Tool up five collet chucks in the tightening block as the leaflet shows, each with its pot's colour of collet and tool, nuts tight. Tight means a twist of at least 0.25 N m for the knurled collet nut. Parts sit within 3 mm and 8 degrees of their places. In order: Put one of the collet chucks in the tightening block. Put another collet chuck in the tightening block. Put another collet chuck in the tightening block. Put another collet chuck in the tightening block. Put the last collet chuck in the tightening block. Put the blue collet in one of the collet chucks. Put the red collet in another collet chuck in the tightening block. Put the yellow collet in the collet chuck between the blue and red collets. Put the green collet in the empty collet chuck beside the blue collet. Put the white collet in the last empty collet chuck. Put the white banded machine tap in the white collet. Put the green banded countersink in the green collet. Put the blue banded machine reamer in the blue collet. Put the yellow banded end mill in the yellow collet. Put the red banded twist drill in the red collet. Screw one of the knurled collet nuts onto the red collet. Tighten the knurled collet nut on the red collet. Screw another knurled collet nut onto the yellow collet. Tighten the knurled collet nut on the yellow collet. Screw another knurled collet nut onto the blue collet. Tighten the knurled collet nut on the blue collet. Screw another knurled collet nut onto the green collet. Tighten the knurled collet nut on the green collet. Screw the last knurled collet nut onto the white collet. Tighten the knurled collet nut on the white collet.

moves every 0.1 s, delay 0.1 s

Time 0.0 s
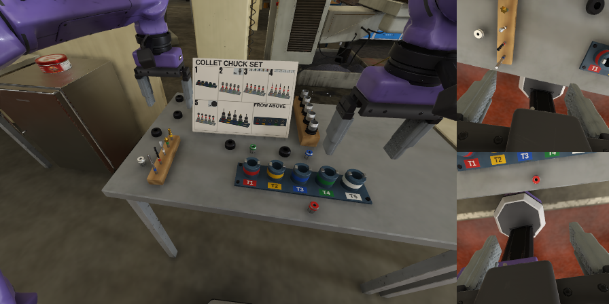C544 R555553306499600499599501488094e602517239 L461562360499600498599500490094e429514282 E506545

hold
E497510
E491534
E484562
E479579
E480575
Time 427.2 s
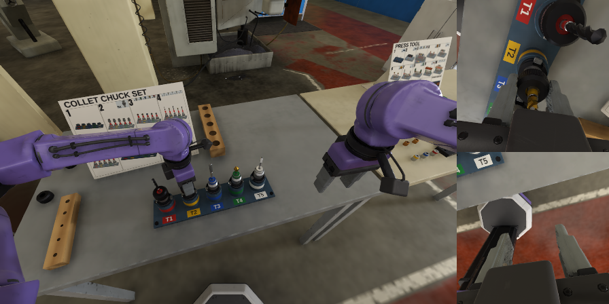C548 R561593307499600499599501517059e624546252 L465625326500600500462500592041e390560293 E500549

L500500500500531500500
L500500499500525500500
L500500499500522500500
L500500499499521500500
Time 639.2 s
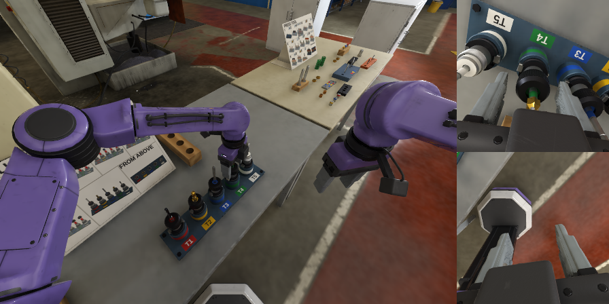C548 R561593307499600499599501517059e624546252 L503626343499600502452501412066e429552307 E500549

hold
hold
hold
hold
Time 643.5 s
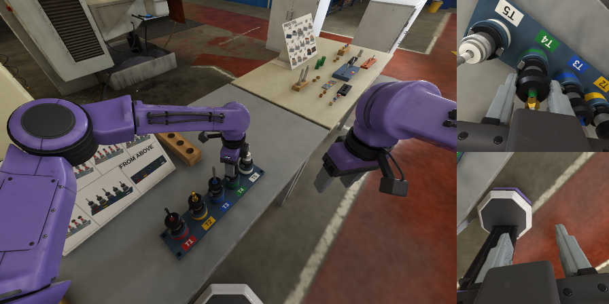C548 R561593307499600499599501517059e624547252 L503626343498600501468501405043e431549306 E500549

L500500500500537500500
L500500500500549500500
L500500500500554500500
L500500500500556500500
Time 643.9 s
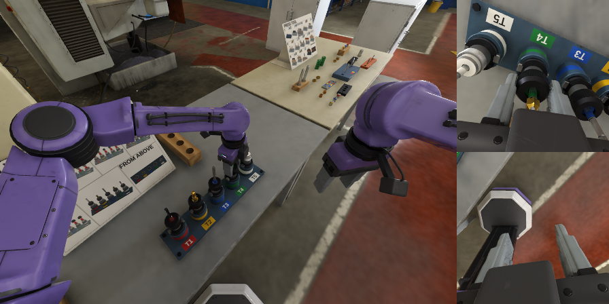C548 R561593307499600499599501517059e624546252 L503626343499600502442501419043e430551306 E500549

L500500500500556500500
L500500500500556500500
L500500500499555500500
L500500500499555500500
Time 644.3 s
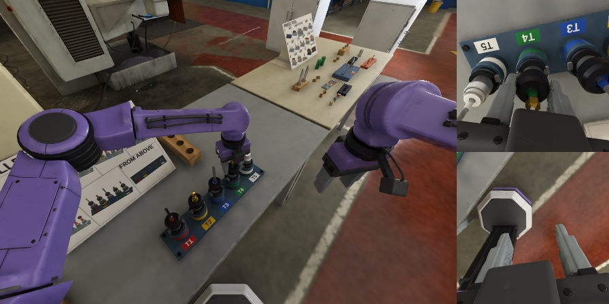C548 R561593307499600499599501517059e624547252 L502626343500600502406501465043e428555308 E500549

L500500500499556500500
L500500500500556500500
L500500500500556500500
L500500500500556500500
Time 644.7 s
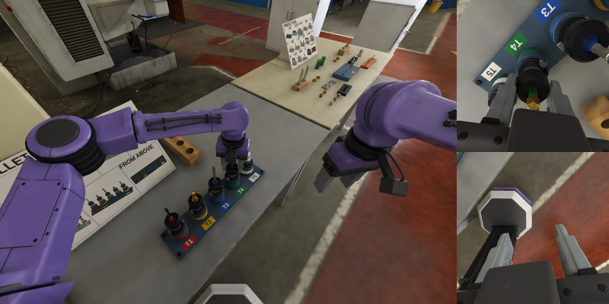C548 R561593307499600499599501517059e624547252 L502626343501600501403500524043e427560308 E500549

L500500500500556500500
L500500500500556500500
L500500500500556500500
L500500500500556500500
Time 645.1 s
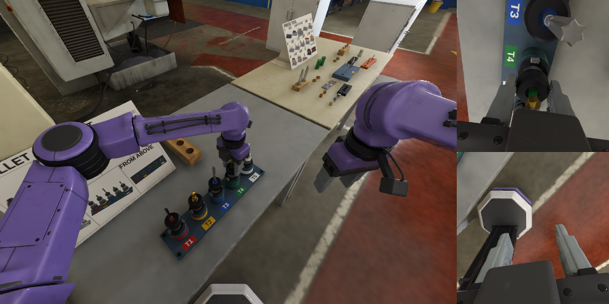C548 R561593307499600499599501517059e624547252 L502626343501600501428500569043e426564309 E500549

L500500500500552500500
L500500500500543500500
L500500500500533500500
L500500499500527500500
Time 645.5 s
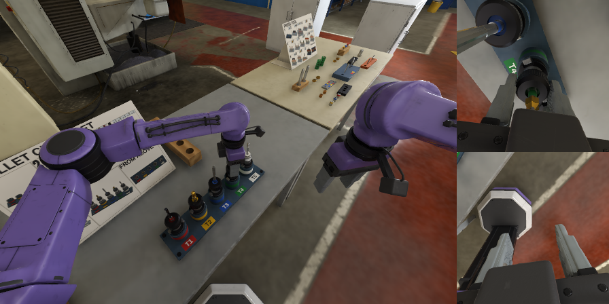C548 R561593307499600499599501517059e624547252 L502626343501600500484500599043e426567309 E500549

L500500499500524500500
L500500499500523500500
L500500499500523500500
L500500500500522500500
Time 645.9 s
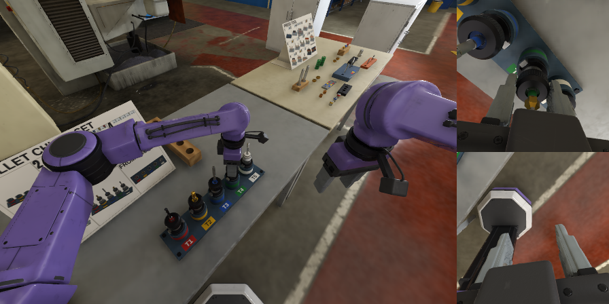C548 R561593307499600499599501517059e624547252 L502626343501600500512500599043e426570309 E500549

L500500500500516500500
L499500500499509500506
L499500500500503500500
L500500500500501500506
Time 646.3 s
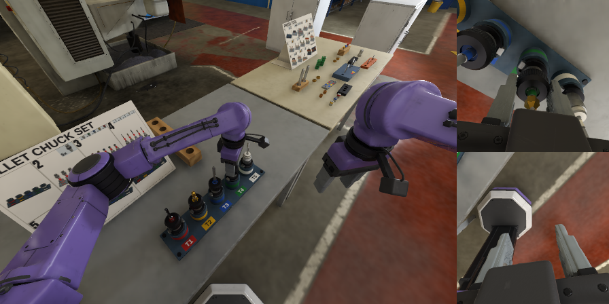C548 R561593307499600499599501517059e624546252 L502626343501600499530501595042e427585308 E500549

hold
hold
hold
hold
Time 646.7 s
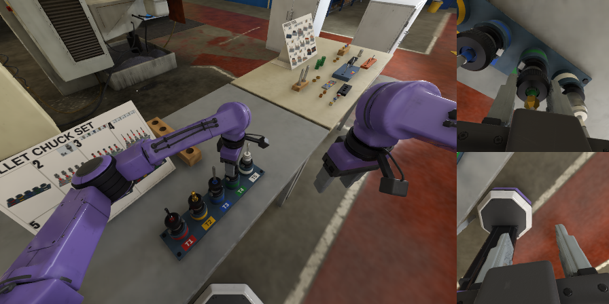C548 R561593307499600499599501517059e624547252 L502626344501600499532501595041e428587309 E500549

L500500500500500500524
hold
hold
hold
hold
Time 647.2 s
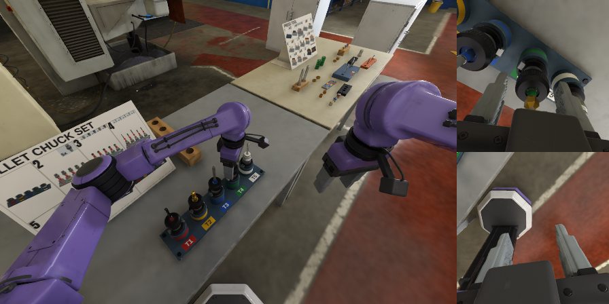C548 R561593307499600499599501517059e624547252 L502626344501600499532501595065e428587308 E500549

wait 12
L500500500500494500500
L500500500500482500500
L500500500500470500500
L500500500500462500500
L500499500500458500500
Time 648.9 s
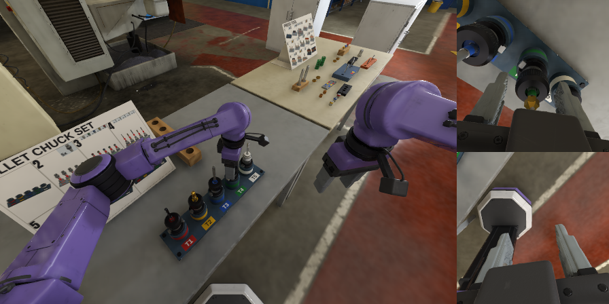C548 R561593307499600499599501517059e624547252 L502626344501600499519501598065e427585309 E500549

L500499499500457500500
L499499500500457500500
L499500500500457500500
L499500500500457500500
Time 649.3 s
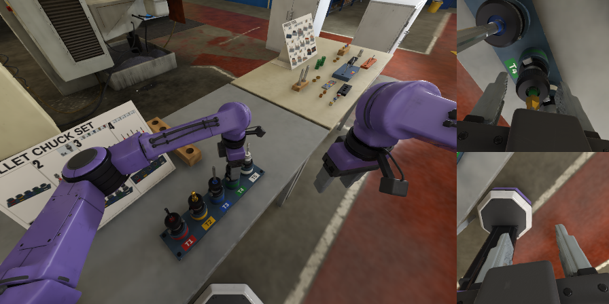C548 R561593307499600499599501517059e624547252 L502626343501600500474501596065e426580309 E500549

L500500500500457500500
L500499500500457500500
L500500500500457500500
L500500500500456500500
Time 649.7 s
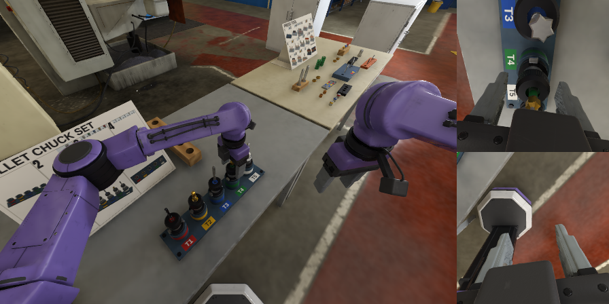C548 R561593307499600499599501517059e624547252 L502626343501600500433500574065e426574310 E500549

L500500500501456500500
L499499500501457500500
L500499500500457500500
L500499500500457499500
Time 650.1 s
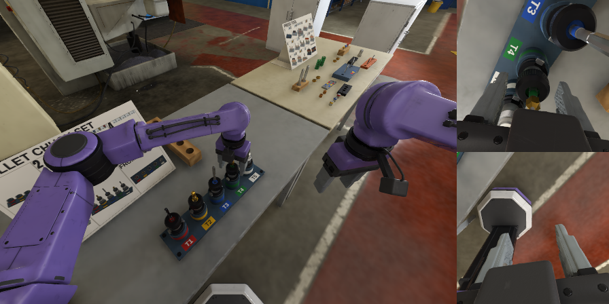C548 R561593307499600499599501517059e624546252 L502626343501600501407500536065e426569309 E500549

L500500500500457499500
L500500500500457500500
L500500500500457500500
L500499500500457500500
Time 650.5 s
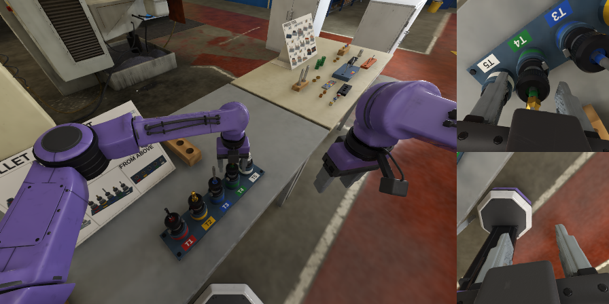C548 R561593307499600499599501517059e624546252 L502626343501600502400501491065e426563309 E500549

L500500500500457500500
L500500500500457500500
L500500500500457500500
L500499500500457500500
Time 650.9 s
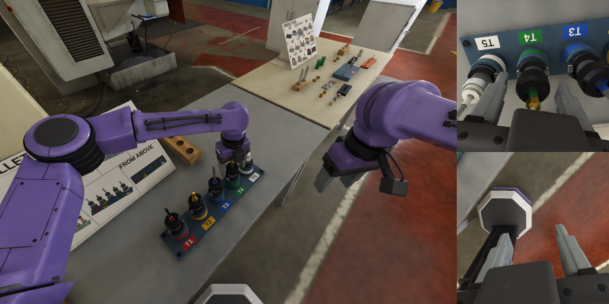C548 R561593307499600499599501517059e624546252 L503626343500600502415501447065e427558308 E500549

L500499500500457500500
L500499500500457500500
L499500500500463500500
L500500499500475500500
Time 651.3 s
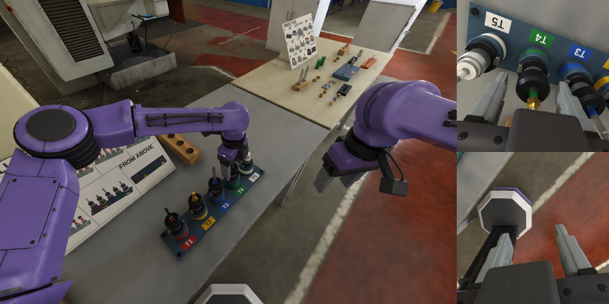C548 R561593307499600499599501517059e624546252 L503626343499600502448501415065e429552307 E500549

L500500499500487500500
hold
hold
hold
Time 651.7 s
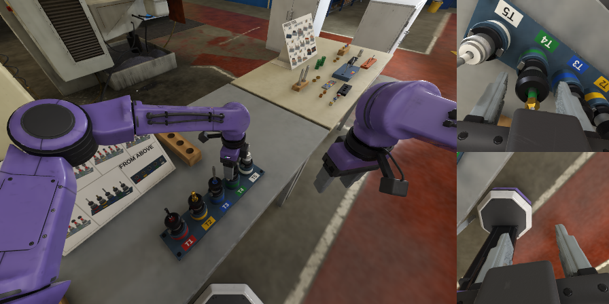C548 R561593307499600499599501517059e624546252 L503626343499600501468501405065e430549306 E500549

hold
hold
L500500500500500500496
L500500499
L500500500
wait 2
L499500500500500500496
hold
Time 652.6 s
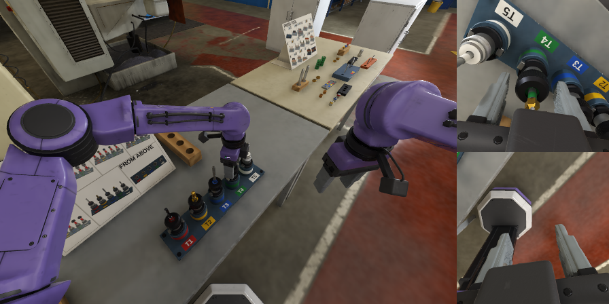C548 R561593307499600499599501517059e624547252 L503626343499600501468501405061e430549306 E500549

L499500500500500500496
hold
L500500500500500500496
hold
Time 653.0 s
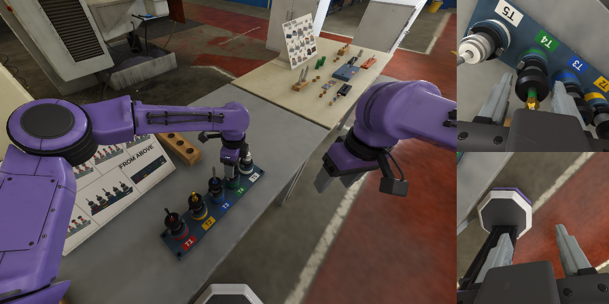C548 R561593307499600499599501517059e624547252 L503626343499600501468501405054e430549306 E500549

L500500500500500500496
hold
L500500500500500500496
hold
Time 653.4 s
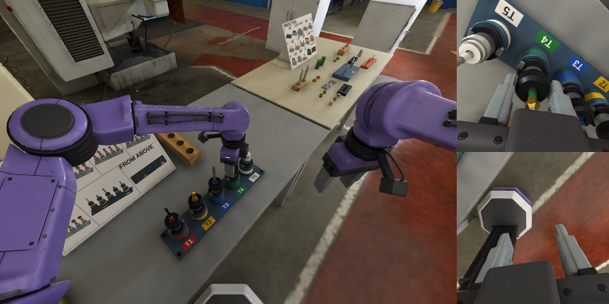C548 R561593307499600499599501517059e624547252 L503626343499600501468501405046e430549306 E500549

L500500500500500500496
hold
L500500500500500500496
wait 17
L500500500500507500500
L500500500500523500500
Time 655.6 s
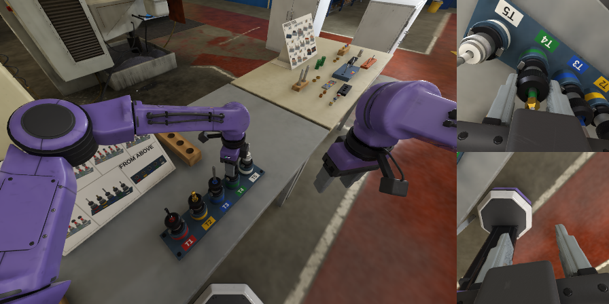C548 R561593307499600499599501517059e624547252 L503626343498600501468501405041e430549306 E500549

L500500500500539500500
L500500500500550500506
L500500500500554500500
L500500500500555500500
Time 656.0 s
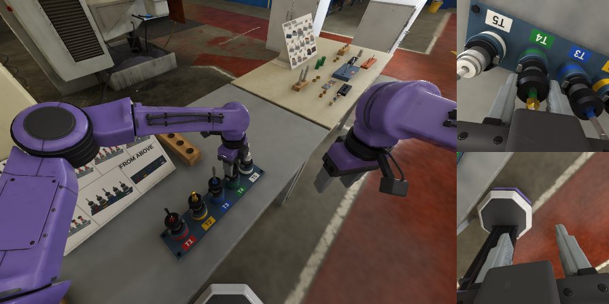C548 R561593307499600499599501517059e624546252 L503626343499600502446501416041e429551307 E500549

L500500500500555500500
L500500500500556500500
L500500500500556500500
L499500500500556500500
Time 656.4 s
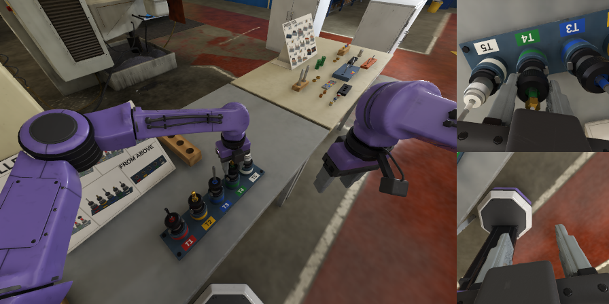C548 R561593307499600499599501517059e624547252 L502626343500600502406500467041e428556308 E500549

L499500500500556500500
L500500500500556500500
L500500500500556500500
L500500500500556500500
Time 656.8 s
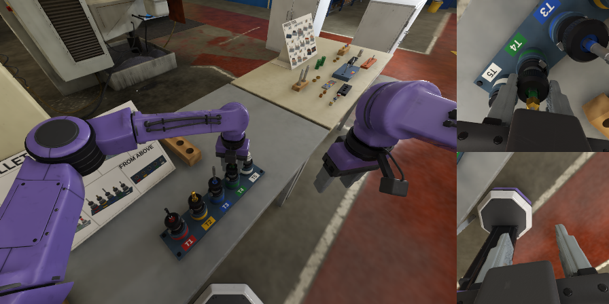C548 R561593307499600499599501517059e624547252 L502626343501600502403500526041e426560308 E500549

L499500500500556500500
L499500500500556500500
L499500500500556500500
L499500500500555501500
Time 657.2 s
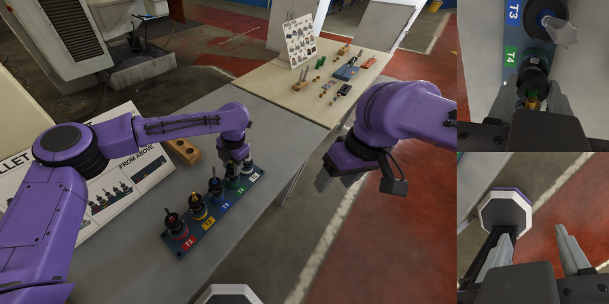C548 R561593307499600499599501517059e624547252 L502626343502600501435500576041e426564309 E500549

L500500500500551501500
L500500500500542501500
L500500500500533500500
L500500500500527500500
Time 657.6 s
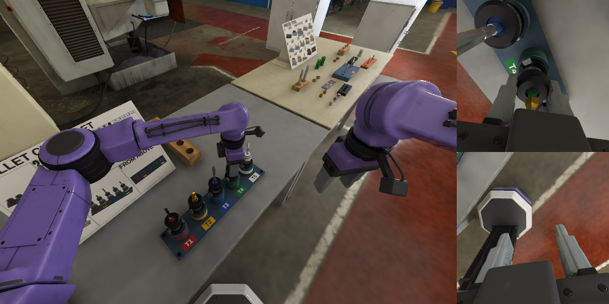C548 R561593307499600499599501517059e624547252 L502626343502600500485500599041e426567309 E500549

L500500499500524500500
L500500499500523500500
L500499499500522500500
L500499500500521500500
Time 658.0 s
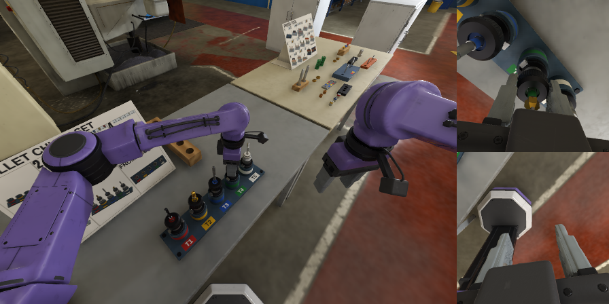C548 R561593307499600499599501517059e624547252 L502626343501600499513500599041e425570309 E500549

L500500500500515500500
hold
hold
hold
